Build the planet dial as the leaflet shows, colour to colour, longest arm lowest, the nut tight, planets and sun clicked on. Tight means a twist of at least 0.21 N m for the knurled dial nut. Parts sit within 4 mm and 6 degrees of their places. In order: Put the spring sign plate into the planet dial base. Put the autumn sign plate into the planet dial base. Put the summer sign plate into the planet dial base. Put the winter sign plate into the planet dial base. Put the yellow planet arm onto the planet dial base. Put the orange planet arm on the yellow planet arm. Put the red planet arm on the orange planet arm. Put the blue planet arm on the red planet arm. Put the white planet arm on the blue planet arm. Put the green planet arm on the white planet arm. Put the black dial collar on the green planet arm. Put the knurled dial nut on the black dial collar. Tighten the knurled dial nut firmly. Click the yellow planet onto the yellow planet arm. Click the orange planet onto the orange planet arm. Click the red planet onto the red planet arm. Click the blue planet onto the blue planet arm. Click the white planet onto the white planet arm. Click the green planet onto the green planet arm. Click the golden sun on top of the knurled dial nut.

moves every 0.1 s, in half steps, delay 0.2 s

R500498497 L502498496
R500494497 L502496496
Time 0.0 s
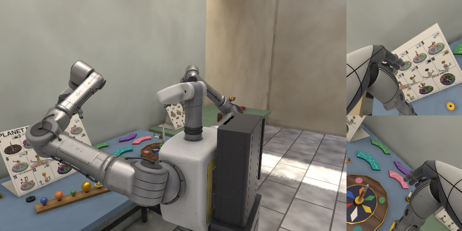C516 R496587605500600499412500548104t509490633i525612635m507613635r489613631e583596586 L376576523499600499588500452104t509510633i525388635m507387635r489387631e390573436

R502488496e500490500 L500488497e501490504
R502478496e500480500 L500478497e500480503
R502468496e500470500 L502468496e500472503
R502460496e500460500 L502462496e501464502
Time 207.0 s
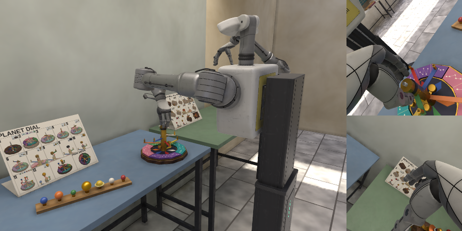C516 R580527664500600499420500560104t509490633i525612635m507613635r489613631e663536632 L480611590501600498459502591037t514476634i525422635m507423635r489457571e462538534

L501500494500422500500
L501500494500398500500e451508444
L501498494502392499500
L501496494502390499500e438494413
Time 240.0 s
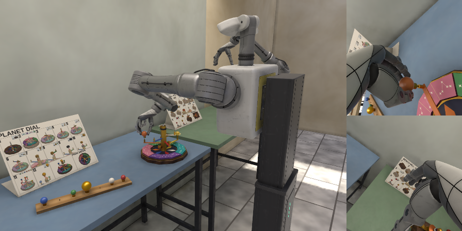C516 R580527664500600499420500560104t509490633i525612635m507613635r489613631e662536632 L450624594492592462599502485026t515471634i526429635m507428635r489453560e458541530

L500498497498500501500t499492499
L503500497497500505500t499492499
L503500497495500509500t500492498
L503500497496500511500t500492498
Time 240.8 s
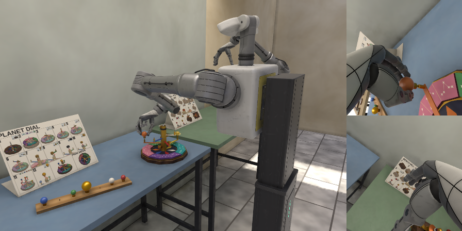C516 R580527664500600499420500560104t509490633i525612635m507613635r489613631e662536632 L450625594486590458598509485026t515471634i526429635m507428635r489453560e461542533

L500508497t499492498
L500508497t499492498
L502508499t499492498
Lt499493498
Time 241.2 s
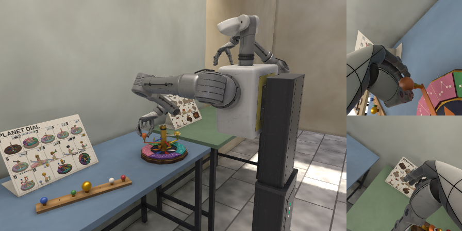C516 R580527664500600499420500560104t509490633i525612635m507613635r489613631e662536632 L450627594486590459598509485026t515471634i526429635m507428635r489453560e462544533

L502502496t499493498
Lt499493498
Lt499493498
L502498496t499494499i499502500m500503500
L502496496t499495499r500500501
L500492497t499496500r500501501
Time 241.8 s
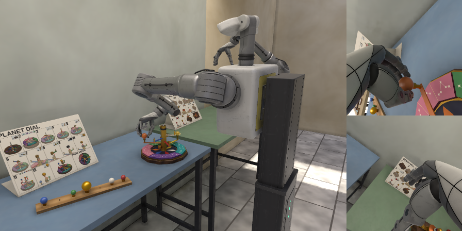C516 R580527664500600499420500560104t509490633i525612635m507613635r489613631e662536632 L450628594485590459598509485026t515470634i526429635m507428634r489453560e462544533

L500490497t499496499m500503499r500501502
L502490496t499496499i500502499r500501502
L502490496t499496499m500502499
Lt499496499r500501502
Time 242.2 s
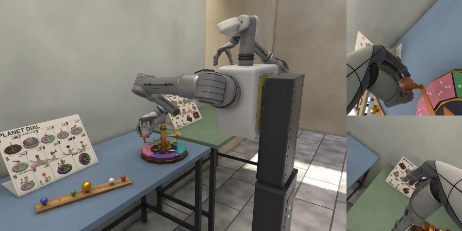C516 R580527664500600499420500560104t509490633i525612635m507613635r489613631e662536632 L450627594485590459598509485027t515471634i526428636m507428635r489454562e462544533

Lt499496499m500501500
Lt499496499i499504499
Lt499498500i500502500
Lt500501500i500499500r500499499
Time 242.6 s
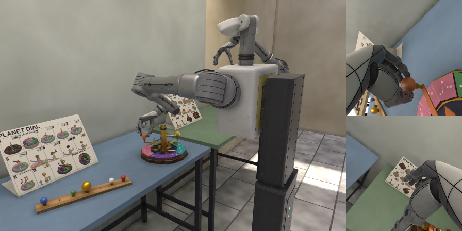C516 R580527664500600499420500560104t509490633i525612635m507613635r489613631e662536632 L450626594486590459598509485029t515472634i526426636m507428635r489454563e461543533

Lm500499500
Lt500501500i500499500
L500500497t500501500i500499500m500498500
Lt500502500i500498500m500498500
Lt499505500i500495500m500495500
Lt499507500i500494500m500493500r500502504
Lm500493500r500501505
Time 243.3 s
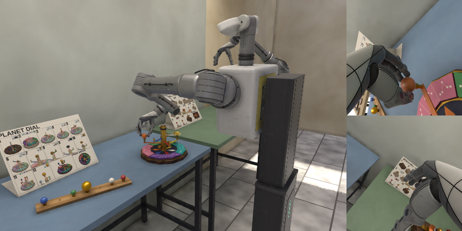C516 R580527664500600499420500560104t509490633i525612635m507613635r489613631e662536632 L450626594486590459598509485033t515474634i526423636m507426635r489454563e462543533

Li499498500r500501506
Lr500501504
Lr500501503
L496486480t500497500i500503500m500503501
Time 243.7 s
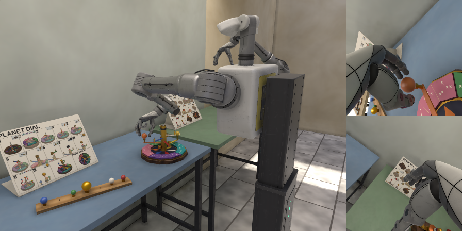C516 R580527664500600499420500560104t509490633i525612635m507613635r489613631e662536632 L450626594486590459598509485044t514479634i526419636m507419635r489456570e461543533

Re500500500 L491464448502498499500t500496499m500501500e466464466
Re498500501 L482456413503494497500t501491499i500504499m500502500r500499498e444454440
L477468384500492497500t500499500i500501500m500502500r500500501e443446428
L473486371500492497500t500499500i500502500r500500501e446442420
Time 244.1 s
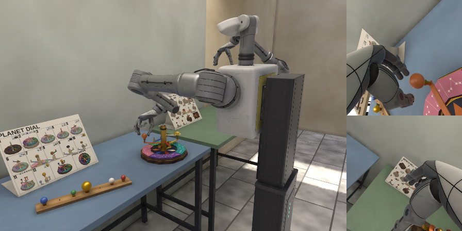C516 R580527664500600499420500560104t509490633i525612635m507613635r489613631e662536632 L448621585487591460599509487038t514475633i525422635m507421635r489457571e454537525

L474498368499492496500t499503500i500499500m500501500e450458414
L475504367501492494500t500502500e452482408
L475508370501490494500i500499500e456488404
L475514370499490496500
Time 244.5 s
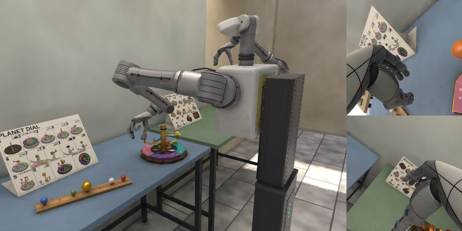C516 R580527664500600499420500560104t509490633i525612635m507613635r489613631e662537632 L443620557491591461599507492037t514476633i525422635m507422635r489457572e442528506

L475518370499490496500
L473522371500492497500
L475526373502492496500e481504396
L480530382500492497500e486508402
